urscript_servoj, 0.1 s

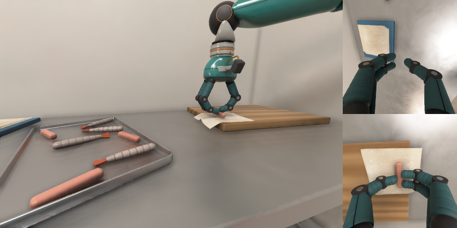R joints 113 81 -82 108 100 -83 -33, 497 -266 882, 0 0 -100, 10 100 0, 7, tips 0 -13 130, 12 11 131, -12 11 130. L joints 103 102 -62 124 95 -80 50, 475 324 962, 31 0 -95, -95 1 -31, 17, tips 0 18 145, 12 -17 147, -12 -17 146. Torso joints 381. Base. Head -18 12. Camera 184 -29 958, 93 -30 -21, -31 -95 0
servoj([1.9723, 1.4197, -1.4394, 1.8841, 1.7519, -1.4542, -0.5801]) # right
rq_move(241) # right
set_thumb([0.000, -0.013, 0.130]) # right
set_index([0.012, 0.011, 0.131]) # right
set_middle([-0.012, 0.011, 0.130]) # right
servoj([1.8033, 1.7760, -1.0757, 2.1631, 1.6561, -1.4024, 0.8650]) # left
rq_move(220) # left
set_thumb([0.000, 0.018, 0.145]) # left
set_index([0.012, -0.017, 0.147]) # left
set_middle([-0.012, -0.017, 0.146]) # left
set_torso([0.381])
set_base([0.000, 0.000, 0.0000])
set_head([-0.3126, 0.2092])

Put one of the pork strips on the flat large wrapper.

servoj([1.9629, 1.4119, -1.4419, 1.8828, 1.7358, -1.4407, -0.5800]) # right
rq_move(255) # right
set_thumb([0.000, -0.010, 0.128]) # right
set_index([0.012, 0.009, 0.129]) # right
set_middle([-0.012, 0.008, 0.129]) # right
set_index([0.012, -0.018, 0.146]) # left
set_base([0.000, 0.000, -0.0001])
